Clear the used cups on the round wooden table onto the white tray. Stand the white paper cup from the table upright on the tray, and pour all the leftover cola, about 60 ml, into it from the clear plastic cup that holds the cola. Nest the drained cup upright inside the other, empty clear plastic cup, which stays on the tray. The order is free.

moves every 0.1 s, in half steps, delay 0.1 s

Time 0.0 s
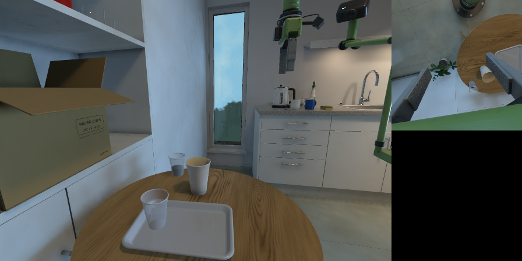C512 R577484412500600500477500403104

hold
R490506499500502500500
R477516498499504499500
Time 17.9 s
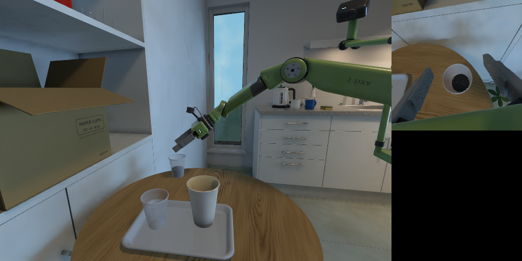C512 R479553427419559498497500600094

R502544486
R484552494
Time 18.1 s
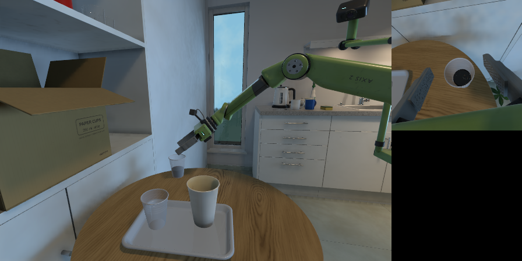C512 R480556425419559498497500600094

R479544497
R486530501
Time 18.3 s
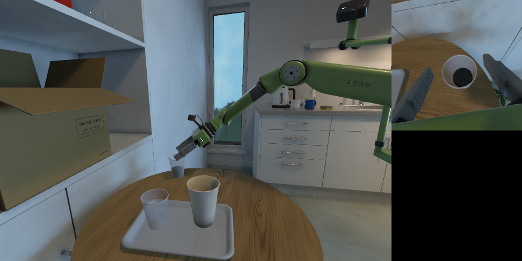C512 R478562425419559498497500600094

R490518499
R494510500
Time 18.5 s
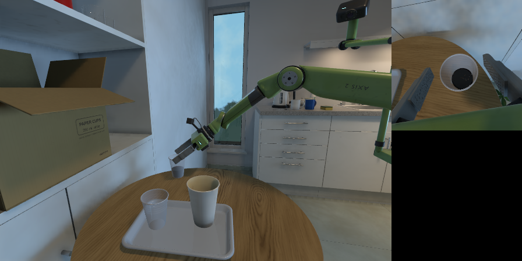C512 R477563425419559498497500600094

R497504500
hold
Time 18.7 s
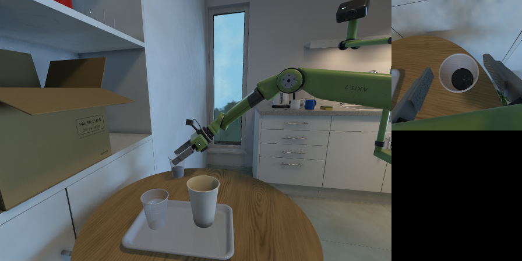C512 R477564425419559498497500600094

hold
R500500500500500500469
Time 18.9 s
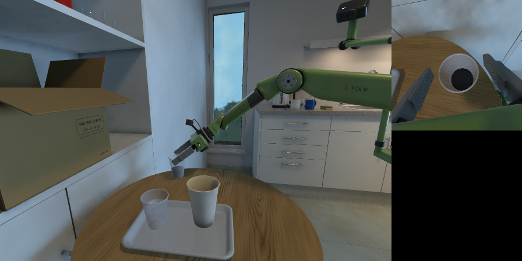C512 R477564425419559498497500600094

hold
hold
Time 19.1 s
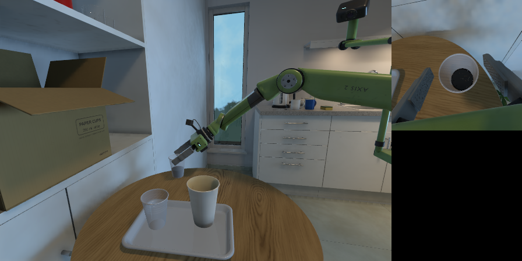C512 R477564425419559498497500600091

hold
hold
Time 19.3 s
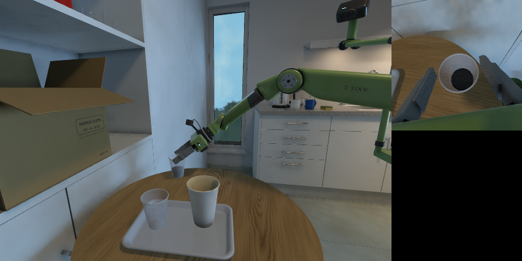C512 R477564425419559498497500600067

hold
hold
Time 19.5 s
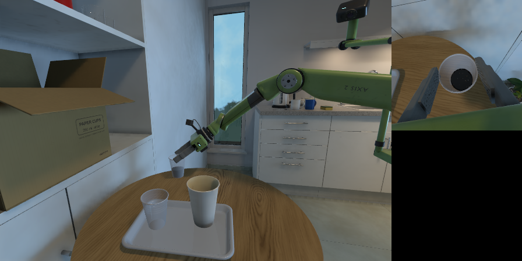C512 R477564425419559498497500600064

hold
R500482500
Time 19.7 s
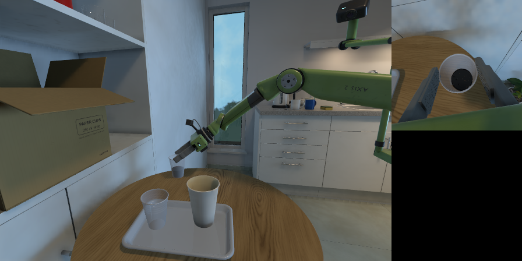C512 R477564425419559498497500600064

R500462500
R500450500
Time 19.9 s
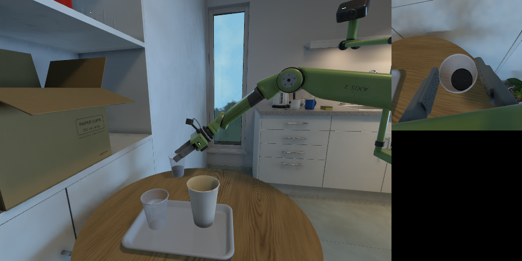C512 R477559425419559498497500600063

R501456501
R500470503
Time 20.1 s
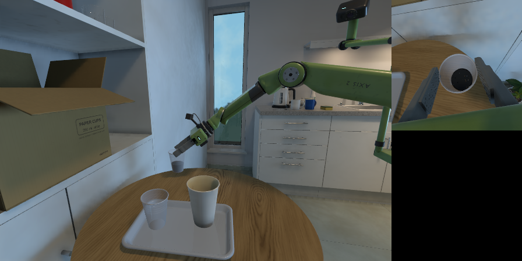C512 R477555425419559498497500600063

hold
R500498500
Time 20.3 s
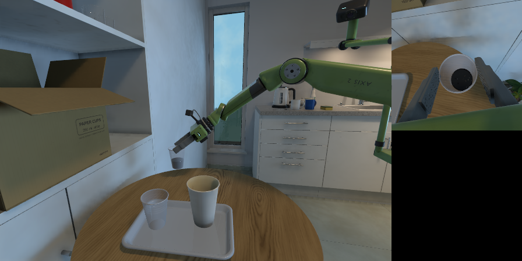C512 R477554425419559498497500600063

hold
hold
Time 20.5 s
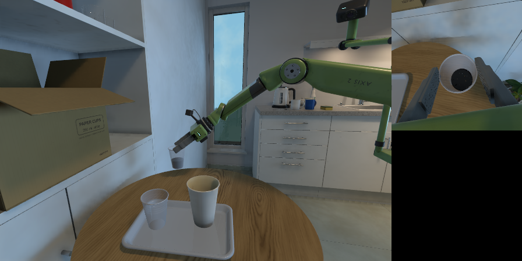C512 R477554425419559498497500600063

R499526501
R499550501
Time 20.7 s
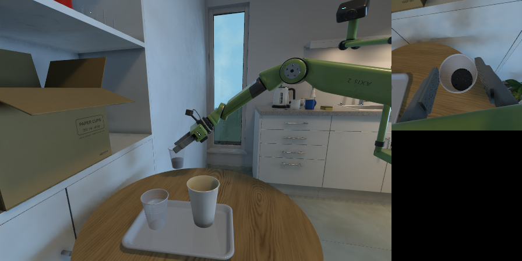C512 R476556425419559498497500600063

R499552499
R499534499
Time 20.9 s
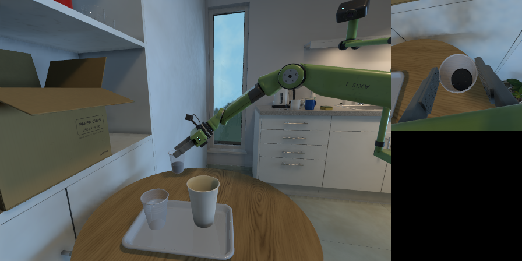C512 R476562425419559498497500600063

R499518499
R500512500
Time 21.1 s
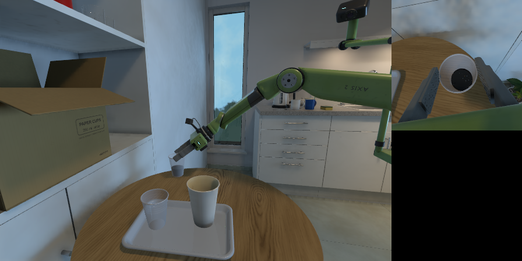C512 R476564425419559498497500600063

hold
hold
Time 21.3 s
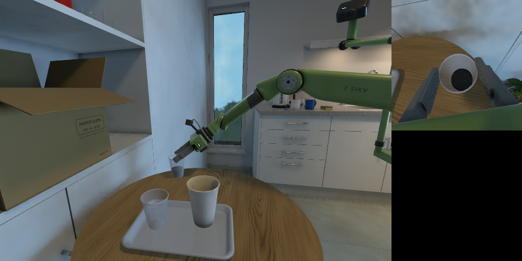C512 R476564425419559498497500600063

R500502500500500500497
hold
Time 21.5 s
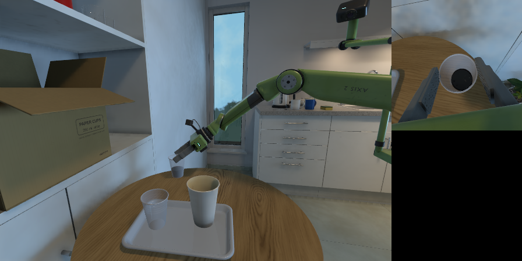C512 R476564425419559498497500600063

hold
hold
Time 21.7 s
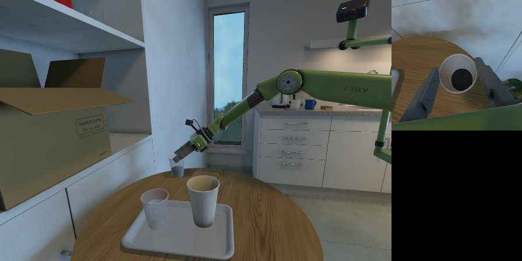C512 R476564425419558498497500600062

R500498500
R500482500
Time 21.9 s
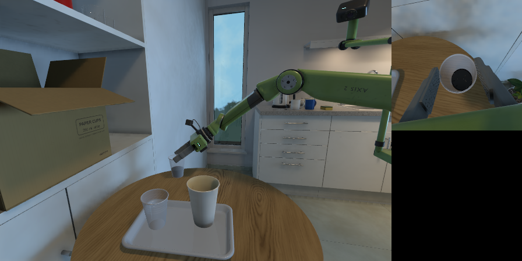C512 R476564425419559498497500600062

R499462501
R499446501
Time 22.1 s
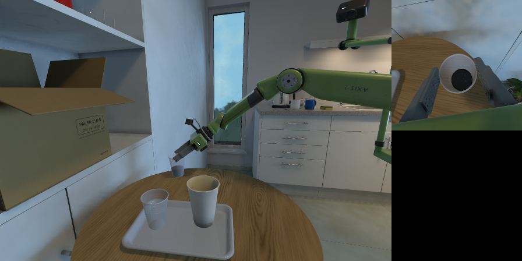C512 R476561425419559498497500600062

R499450501
R499466501
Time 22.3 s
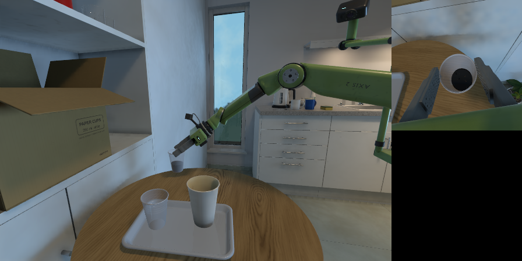C512 R476555426419559498497500600062

hold
hold
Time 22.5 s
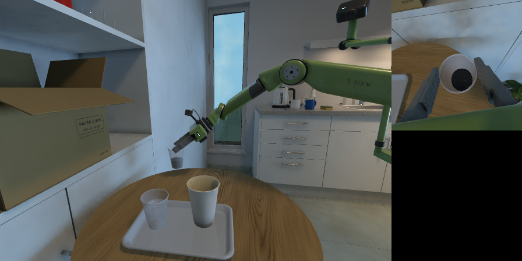C512 R476554426419559498497500600062

hold
R504490493
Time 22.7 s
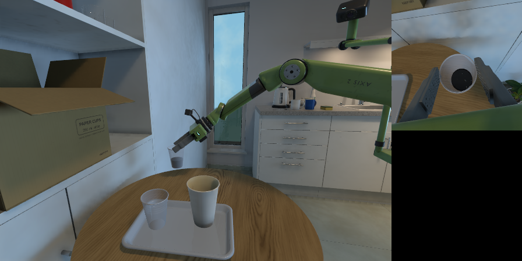C512 R476554426419559498497500600062

R508478485
R513464474
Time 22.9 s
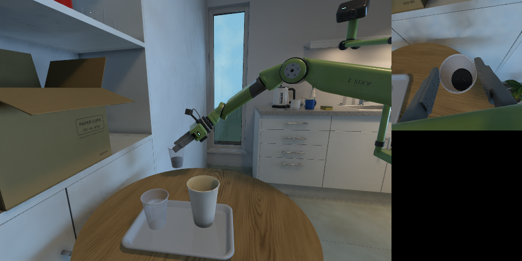C512 R477552424419559498497500600062

R517456464500498500500
R529444445500494500500
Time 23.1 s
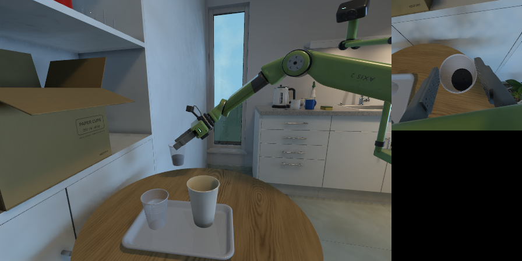C512 R479546420419559497496500600062

R542440430500492500500
R550442421500490500500
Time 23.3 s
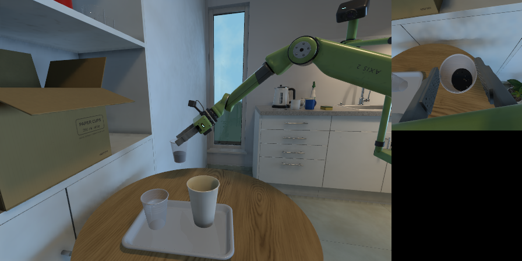C512 R482542414419558496494500600062

R553450418499490499500
R555460413499488499500
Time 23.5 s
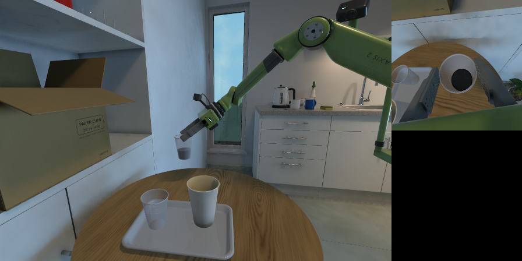C512 R488536406419559493491500600062

R558468407497488497500
R562478402494490489500
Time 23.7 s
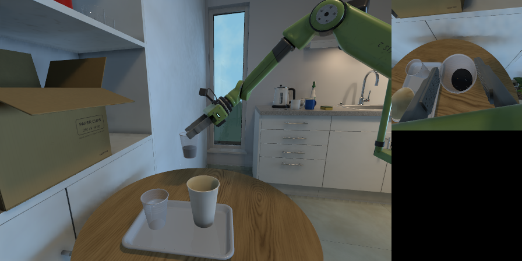C512 R494533397420559490487500599062

R563484401489490482500
R562490399486490474500
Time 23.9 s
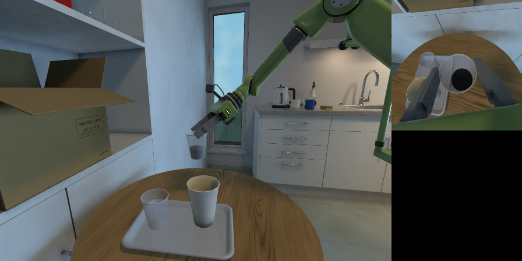C512 R502531385425564484484506599062

R558496401484488470500
R556502397481488467500
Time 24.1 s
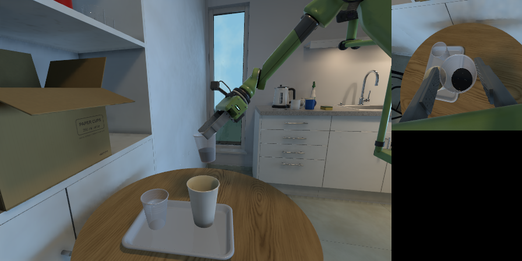C512 R507530375433571478481513597062

R556508394483490465500
R552520393483490465500
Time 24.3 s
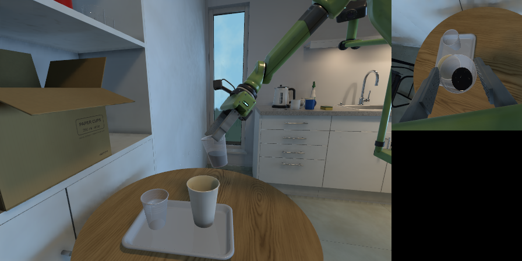C512 R512531367440575473480519596062

R545532397486490468500
R525542422490492475500
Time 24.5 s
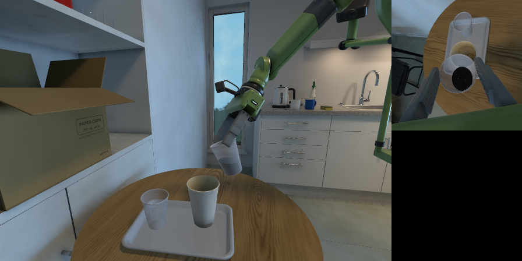C512 R516534356450580467479526594062

R508546450494494483500
R492540476495496490500
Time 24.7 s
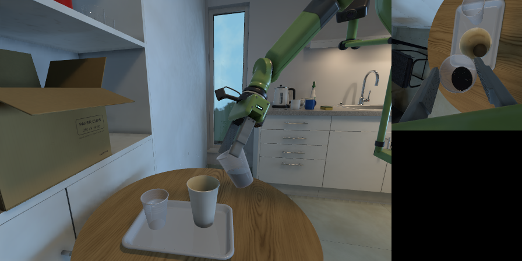C512 R517538351456582464479529593062

R485530492
R489516501
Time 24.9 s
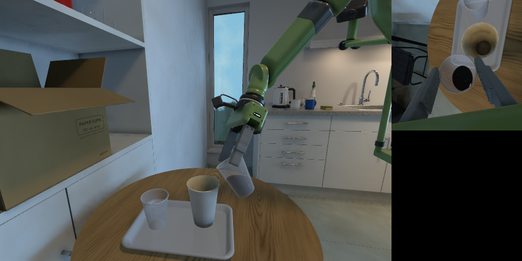C512 R516542349458583463479531593062

hold
hold
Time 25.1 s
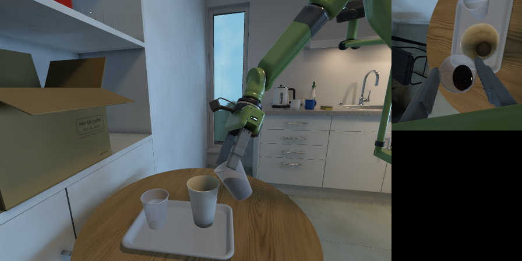C512 R516543350458583463479531593062

hold
R499500501498502496500
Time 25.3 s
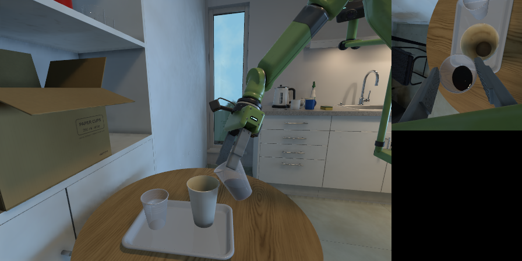C512 R516543350458583463479531593062

R496500502495502490500
R489500503492504482500
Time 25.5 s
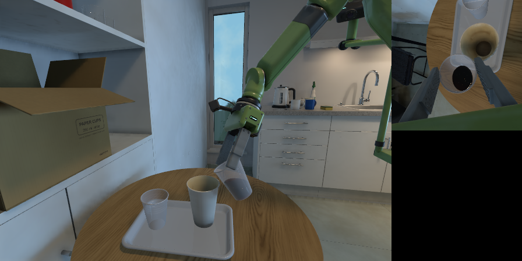C512 R515543350461584462481534592062

R483502504490506475500
R482502502487512469500
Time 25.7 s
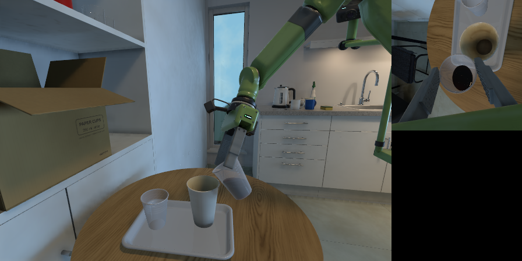C512 R513543350468586460487538591062

R483502501484518470500
R482502502483522471500
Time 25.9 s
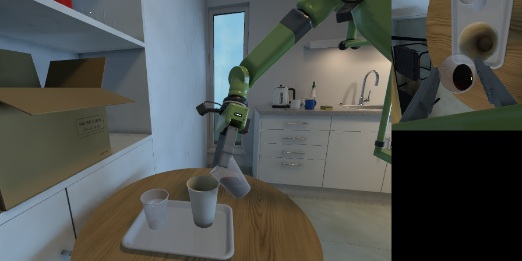C512 R511543350475586457498544590062

R482504502485524472500
R486504501483524474500
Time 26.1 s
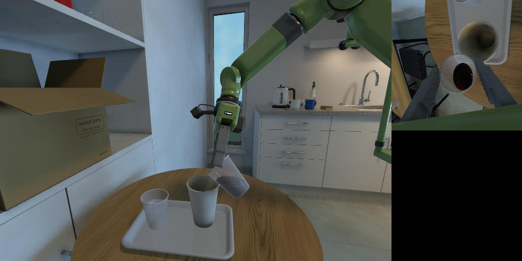C512 R510543350478586455507548588062

R489500501485524475500
R489498501485522478500
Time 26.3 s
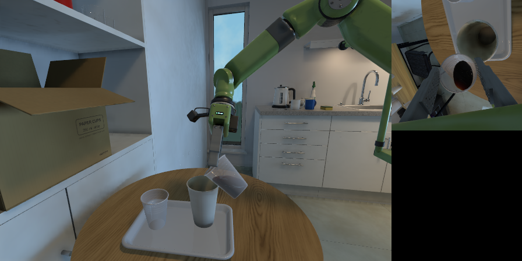C512 R509543351483585451521552583062

R490498499485520481500
R492500500484520482500
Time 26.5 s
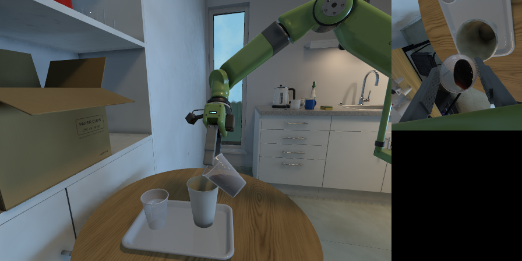C512 R508543350485584448528554579062

R492500500482518484500
R490500502482518484500
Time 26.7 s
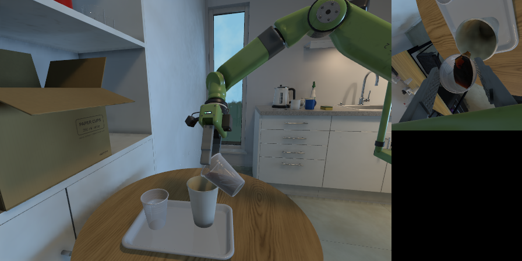C512 R507543351486582444537557574062

R493500502484518485500
R493498505484518485500
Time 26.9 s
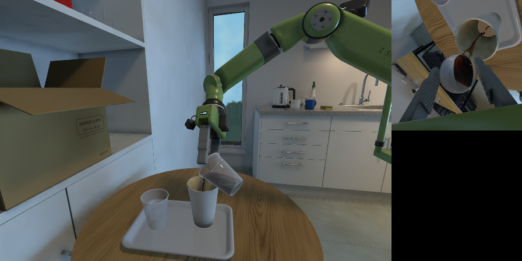C512 R506543351487579440545558568062

R493496505482518487500
R492498503481516485500
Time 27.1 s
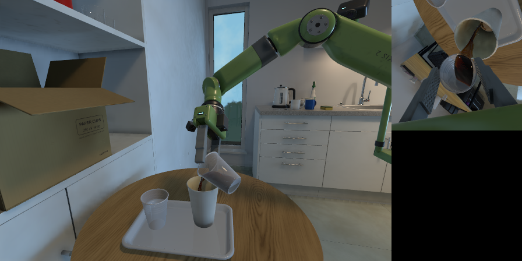C512 R505543351487576437552560561062

R493498502481516485500
R494500503482518487500
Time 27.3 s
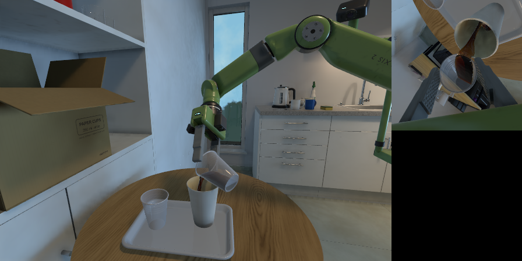C512 R504543352487572431560561552062

R494498503481518488500
R493500505478518488500
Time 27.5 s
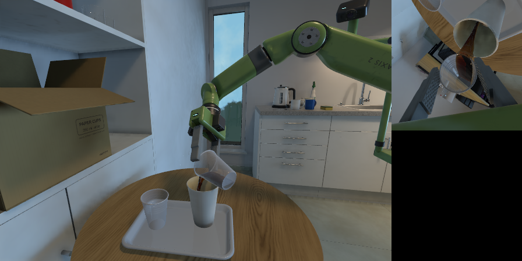C512 R504543352486569429564561546062

R490500508478520488500
R492500509475522488500
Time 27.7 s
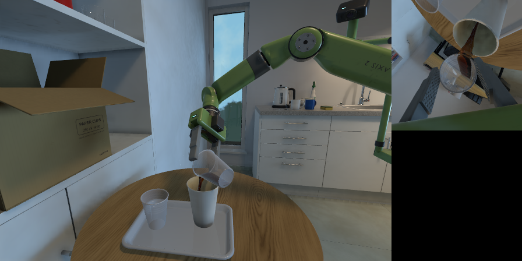C512 R503543352483564425569562537062

R493498510473522489500
R495498512471520487500
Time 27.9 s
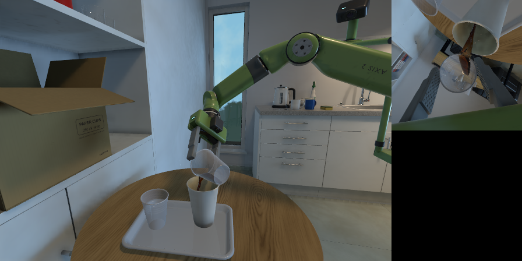C512 R502543353480557420575562525062

R493496510470516489500
R495498509474510490500
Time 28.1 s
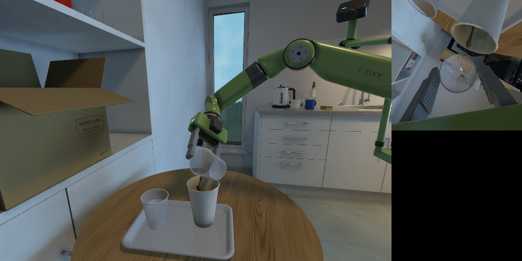C512 R502542354477549416578560514062

R498500509478506491500
R499500504486502495500
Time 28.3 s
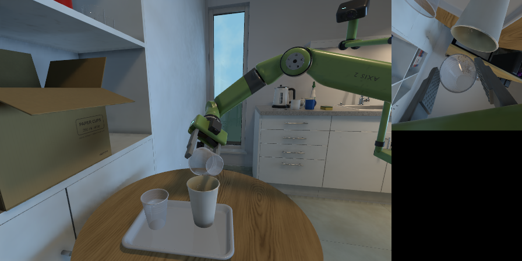C512 R501542356477542412581558507062

R500500503490500499500
R501500501496500499500
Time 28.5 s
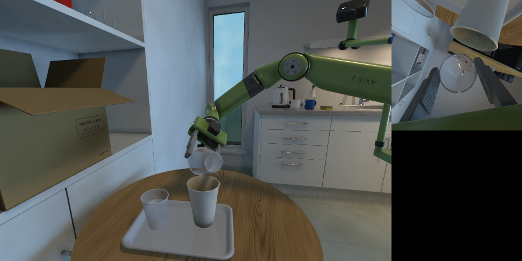C512 R501542356477540411581558506062

hold
R500500500
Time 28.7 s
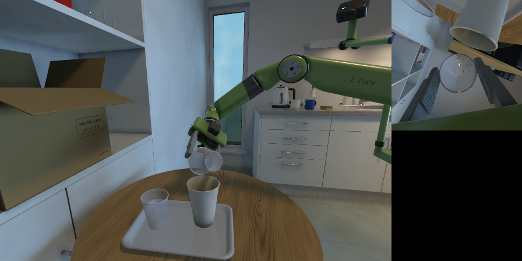C512 R502542356477540411581558505062

hold
hold
